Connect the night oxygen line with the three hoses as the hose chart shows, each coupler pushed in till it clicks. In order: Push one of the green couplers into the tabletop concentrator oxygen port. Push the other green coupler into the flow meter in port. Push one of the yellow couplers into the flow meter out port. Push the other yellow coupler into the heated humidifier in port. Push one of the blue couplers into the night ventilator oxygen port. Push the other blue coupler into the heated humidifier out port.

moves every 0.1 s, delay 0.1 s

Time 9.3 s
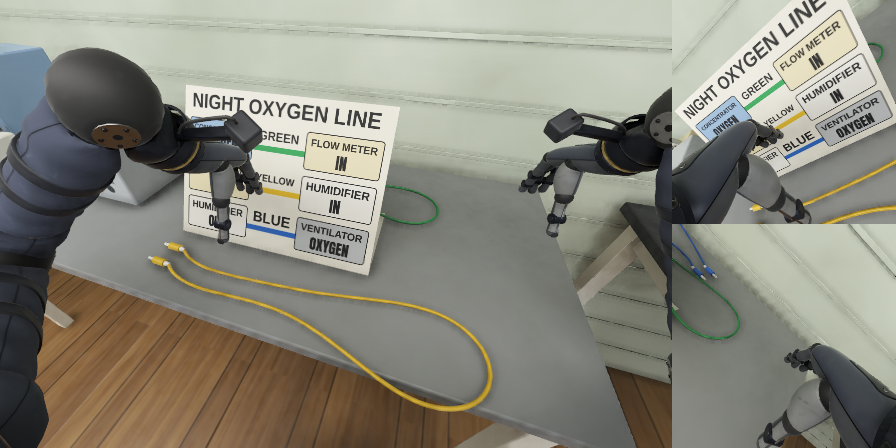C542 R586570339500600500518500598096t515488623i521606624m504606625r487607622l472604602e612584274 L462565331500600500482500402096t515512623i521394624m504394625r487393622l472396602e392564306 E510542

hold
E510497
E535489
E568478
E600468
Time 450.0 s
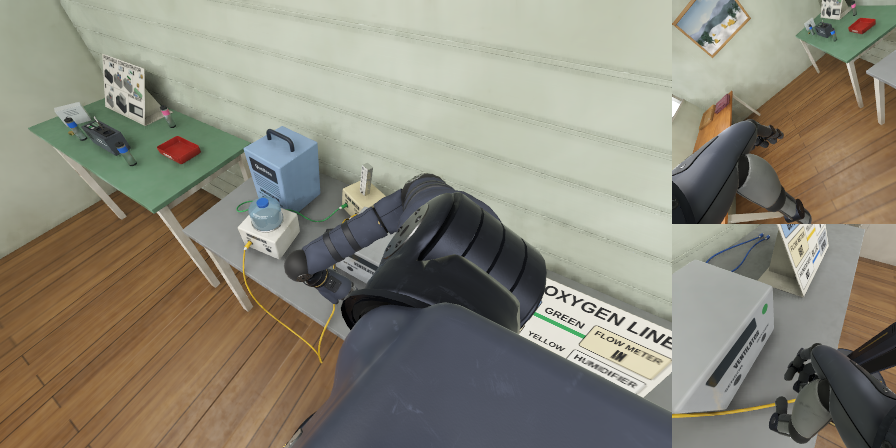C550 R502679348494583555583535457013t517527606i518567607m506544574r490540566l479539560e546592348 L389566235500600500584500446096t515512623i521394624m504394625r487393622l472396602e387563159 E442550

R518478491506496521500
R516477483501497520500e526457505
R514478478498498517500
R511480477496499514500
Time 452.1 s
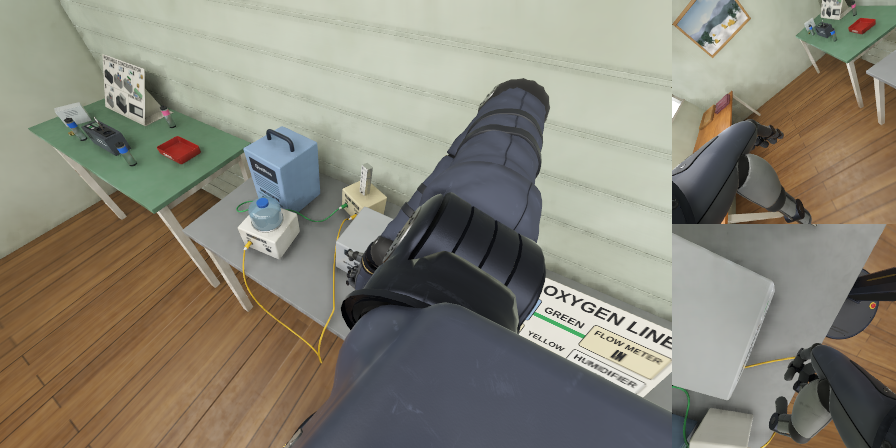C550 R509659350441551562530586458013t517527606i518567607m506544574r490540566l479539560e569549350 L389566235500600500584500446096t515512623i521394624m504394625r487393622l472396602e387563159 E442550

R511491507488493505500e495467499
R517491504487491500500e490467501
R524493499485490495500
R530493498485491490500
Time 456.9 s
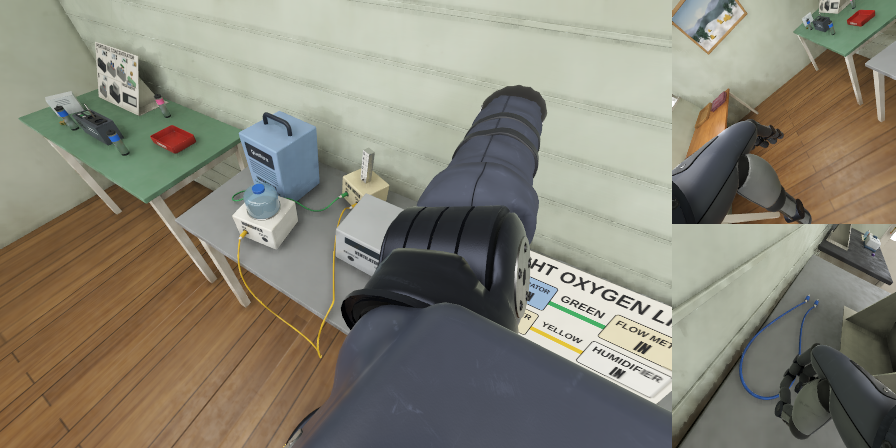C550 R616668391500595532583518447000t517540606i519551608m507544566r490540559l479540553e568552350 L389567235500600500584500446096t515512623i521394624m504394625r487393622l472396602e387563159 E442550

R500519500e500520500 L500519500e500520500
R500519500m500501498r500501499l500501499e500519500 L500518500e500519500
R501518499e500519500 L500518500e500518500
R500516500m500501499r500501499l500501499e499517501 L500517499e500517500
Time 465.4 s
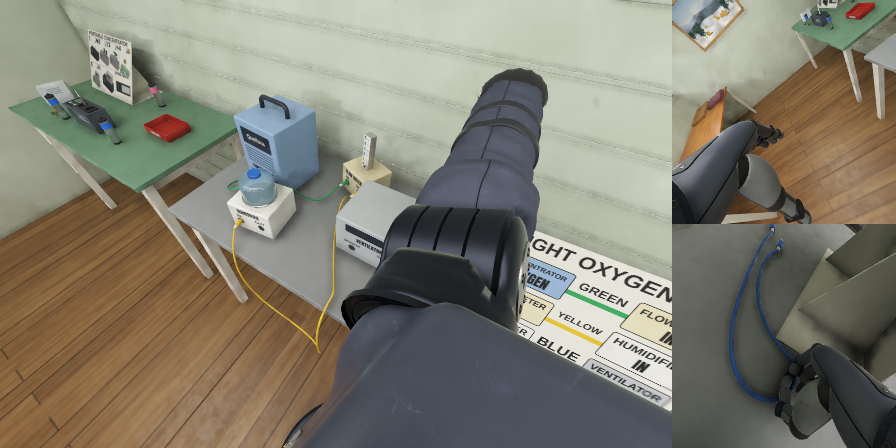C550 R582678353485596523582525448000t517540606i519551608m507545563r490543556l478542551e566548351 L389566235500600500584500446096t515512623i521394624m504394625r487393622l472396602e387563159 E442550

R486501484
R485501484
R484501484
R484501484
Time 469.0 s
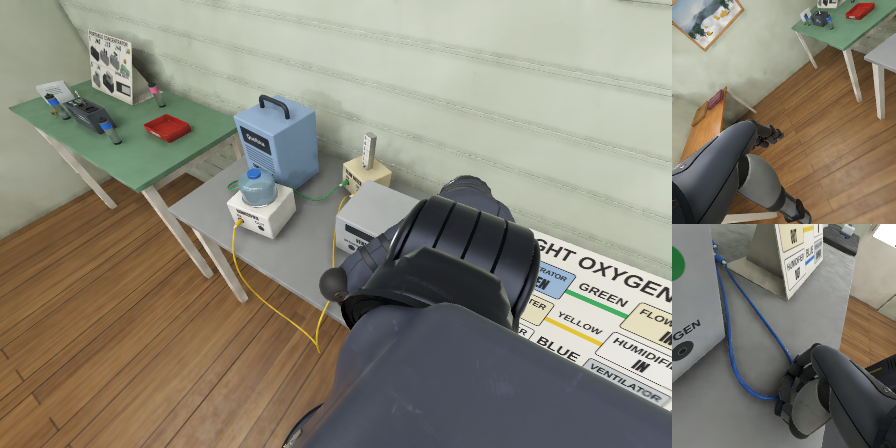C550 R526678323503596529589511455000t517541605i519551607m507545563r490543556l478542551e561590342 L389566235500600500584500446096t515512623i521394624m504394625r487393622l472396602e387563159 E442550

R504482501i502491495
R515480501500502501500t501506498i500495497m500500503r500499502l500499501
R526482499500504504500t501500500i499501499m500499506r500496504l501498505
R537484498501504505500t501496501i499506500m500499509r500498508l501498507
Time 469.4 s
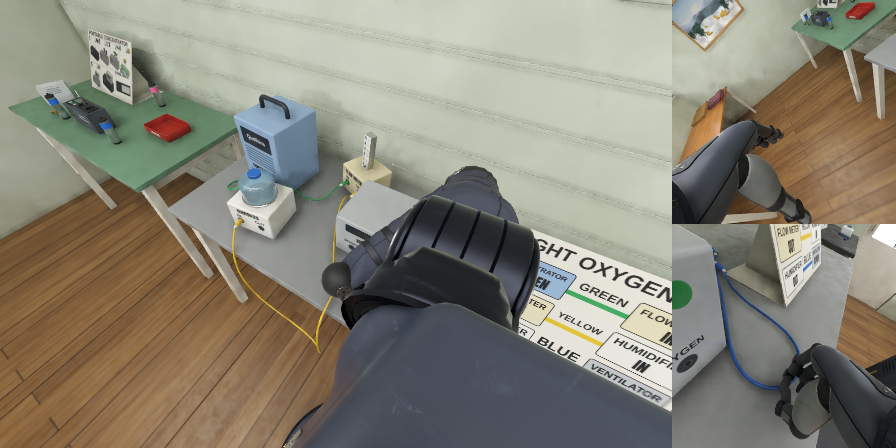C550 R528672324503596529588512454000t517541605i519551607m507545563r490543557l478541551e564584344 L389566235500600500584500446096t515512623i521394624m504394625r487393622l472396602e387563159 E442550

R544486498501504505500m500499505r500499507l500499506
R543488503501505505500t500496501i499505501
R539489509500505505500t500497500i500504500m499500502r500500502l500500502
R534490517500504504500
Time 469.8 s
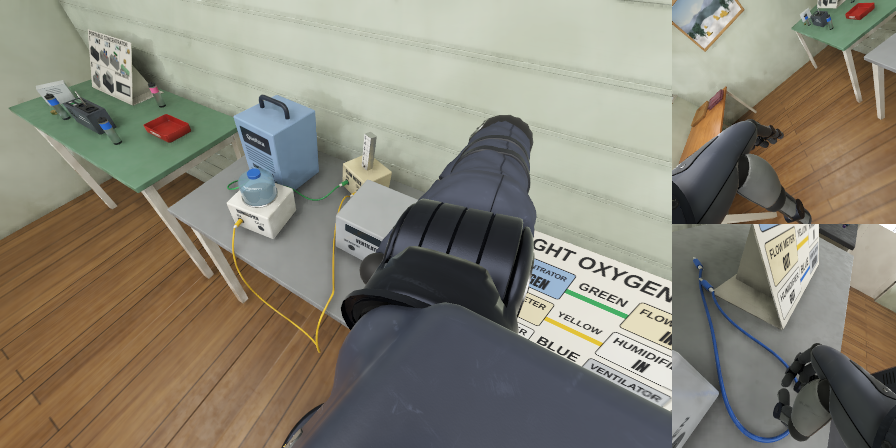C550 R545666324498595531583519448000t518537606i519557608m507543571r490540565l478539558e568561349 L389566235500600500584500446096t515512623i521394624m504394625r487393622l472396602e387563159 E442550

R531491524500504504500t500497500i500502500m500500502r500500501
R531492528499504504500t500498500m500500502
R531493529499505503500t500498500i499502500
R529495530499506501500
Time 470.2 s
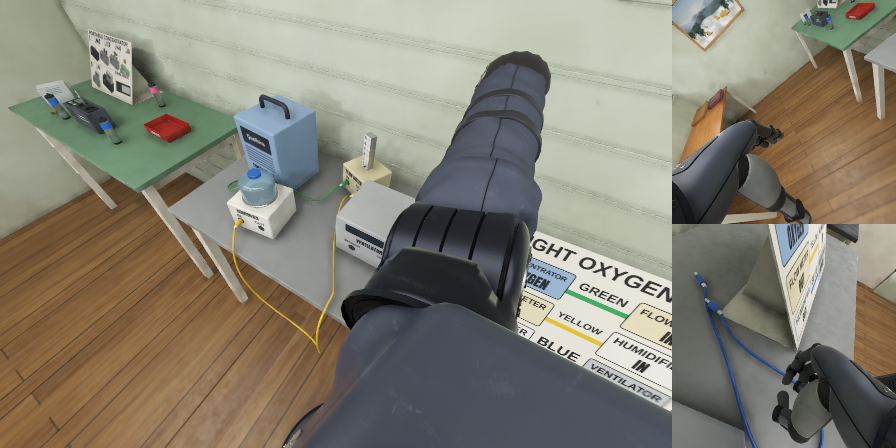C550 R560662333493595532579524443002t517534606i519560608m506543573r490540566l479539559e564540352 L389566235500600500584500446096t515512623i521394624m504394625r487393622l472396602e387563159 E442550

R527497531499507500500t500498500
R526499532499508499500
R526499532499508498500t500498500i500501500
R525499529499508499500
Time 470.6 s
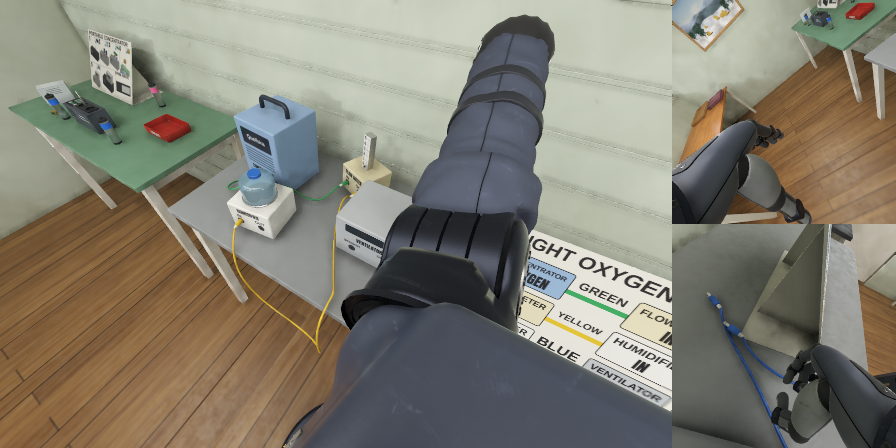C550 R572661346496595531572524435005t517532606i518561607m506543574r490540566l479539559e560532353 L389566235500600500584500446096t515512623i521394624m504394625r487393622l472396602e387563159 E442550

R525499525498509499500t500498500i500502500
R525500521498511498500
R525501517497513497500i499502500
R526501515496514497500
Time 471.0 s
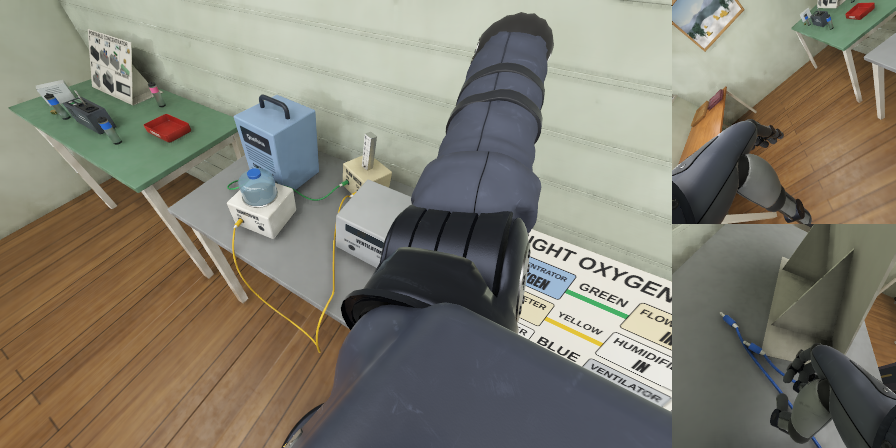C550 R584661358503596529562521425008t517531606i518563608m506543574r490540566l479539559e560532353 L389566235500600500584500446096t515512623i521394624m504394625r487393622l472396602e387563159 E442550

R526501513496515497500t500498500i500502500
R526501510497515497500
R525501507497514497500i500502500
R521500504497511498500
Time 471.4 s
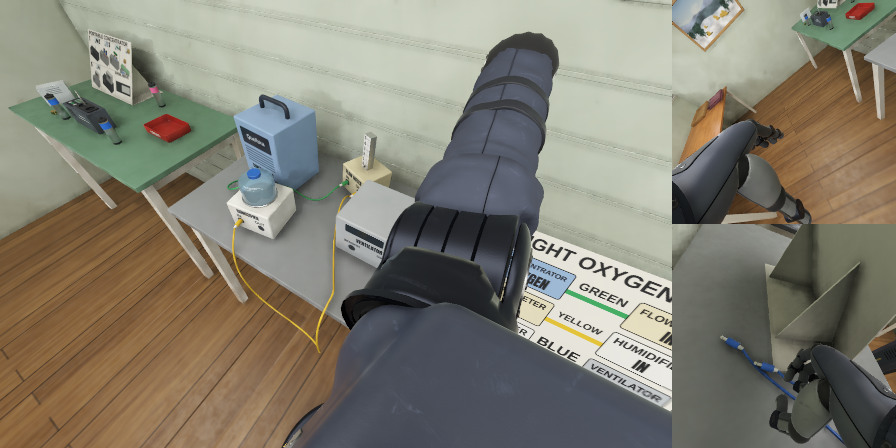C550 R596661363513597522545514412010t517529606i518565608m506543574r490540566l479539559e564537352 L389566235500600500584500446096t515512623i521394624m504394625r487393622l472396602e387563159 E442550

R515499501498508499500
R508499500499505499500
hold
hold
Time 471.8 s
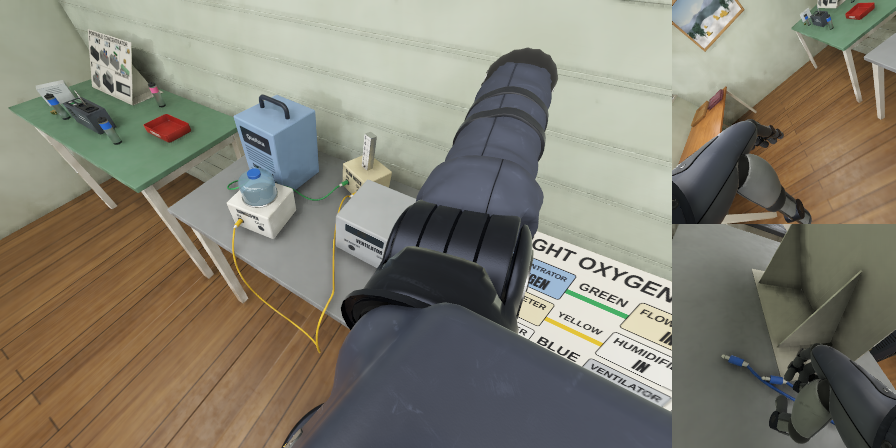C550 R603661364517597517533510406011t518529606i518566608m506543574r490540566l479539559e565541351 L389566235500600500584500446096t515512623i521394624m504394625r487393622l472396602e387563159 E442550

R500500499
R502500499
R509500498500498499500
R516501497499497498500
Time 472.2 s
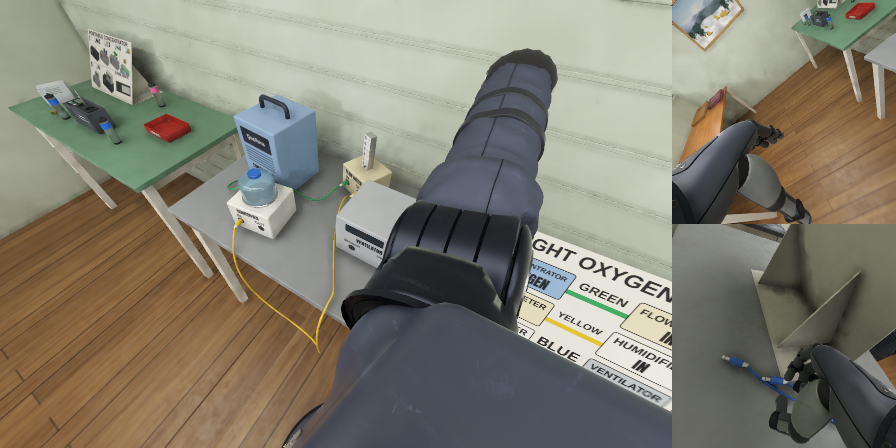C550 R603661364518597517533510406011t517529606i518566608m506543574r490540566l479539559e566541351 L389566235500600500584500446096t515512623i521394624m504394625r487393622l472396602e387563159 E442550

R523503497498496497500
R528506498498495497500
R528508499498494496500
R525510500498495496500
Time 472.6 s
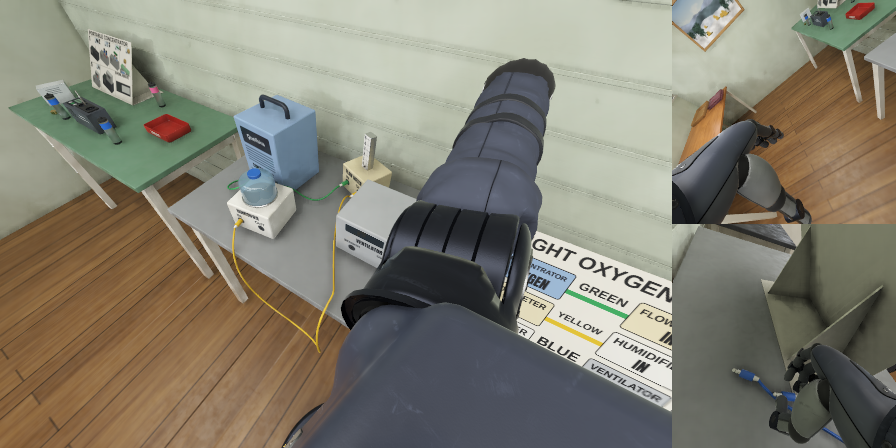C550 R613662363520597515539506408011t517529606i518566608m506543574r490540566l479539559e567545351 L389566235500600500584500446096t515512623i521394624m504394625r487393622l472396602e387563159 E442550

R523513500498495497500
R521515501498496497500
R516515501498497498500
R511514501
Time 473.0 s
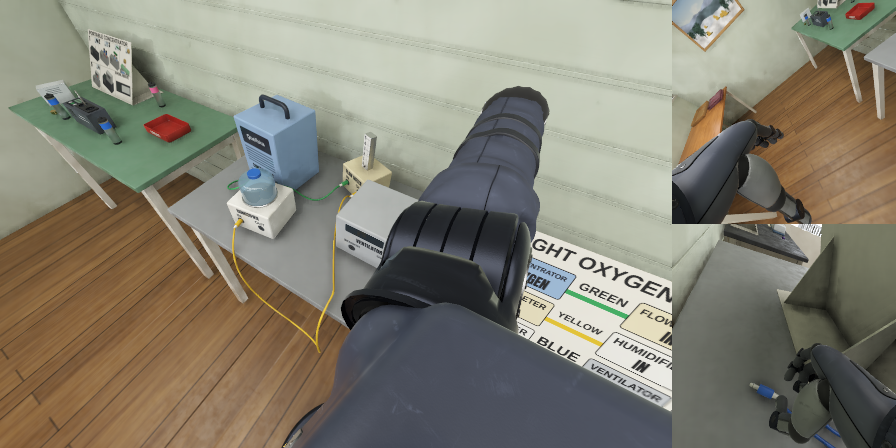C550 R623668363524596514546501411011t517529606i518566608m506543574r490540566l479539559e569555349 L389566235500600500584500446096t515512623i521394624m504394625r487393622l472396602e387563159 E442550

R506509501
hold
hold
hold
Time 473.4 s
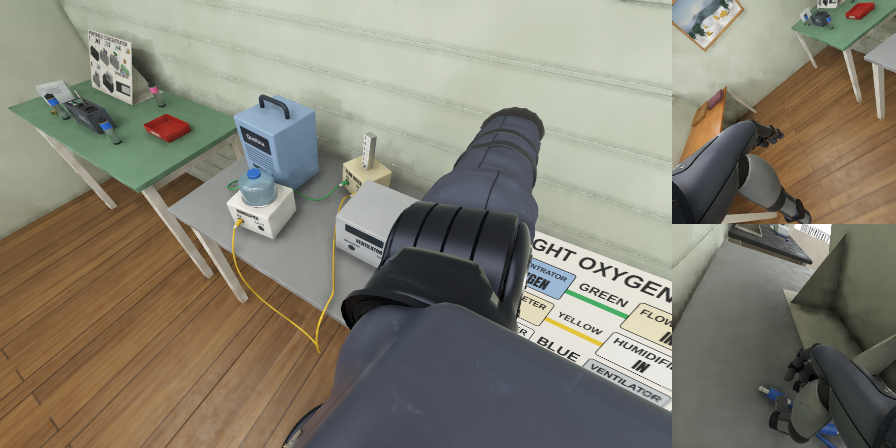C550 R626672363524596513547500412011t517528606i518566608m506543574r490540566l479539559e571560348 L389566235500600500584500446096t515512623i521394624m504394625r487393622l472396602e387563159 E442550

R500500500
R500503500
R500505500499500499500
R500505501
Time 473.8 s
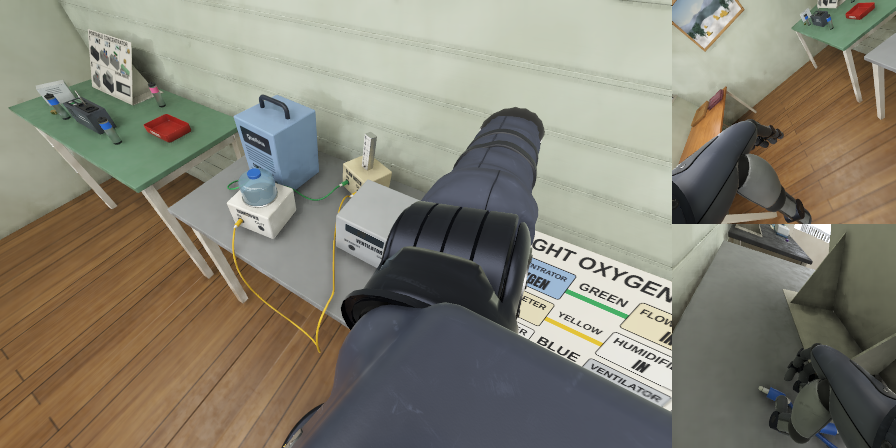C550 R626672363524596513547500412011t517529606i518566608m506543574r490540566l479539559e571561348 L389566235500600500584500446096t515512623i521394624m504394625r487393622l472396602e387563159 E442550

R500505501
R500506500
R501506501
R501506501499500500500
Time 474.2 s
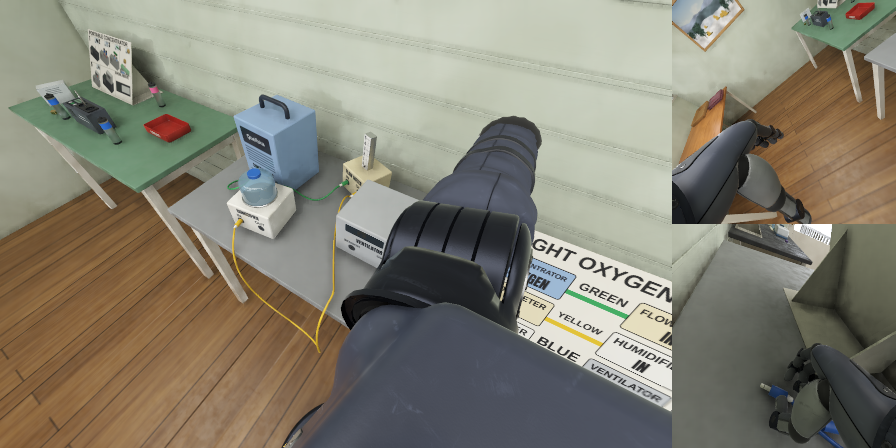C550 R626675363525596512547499412011t517529606i518566608m506543574r490540566l479539559e571564347 L389566235500600500584500446096t515512623i521394624m504394625r487393622l472396602e387563159 E442550

R500506500
R499504500
R499503500
R500502500
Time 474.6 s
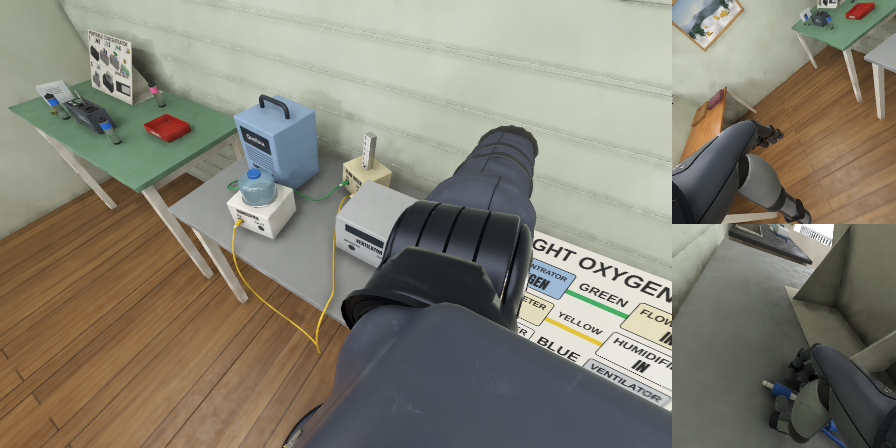C550 R626677364525596511547498412011t517529606i518566608m506543574r490540566l479539559e571567346 L389566235500600500584500446096t515512623i521394624m504394625r487393622l472396602e387563159 E442550

R500502500
R500502501
hold
R500501500
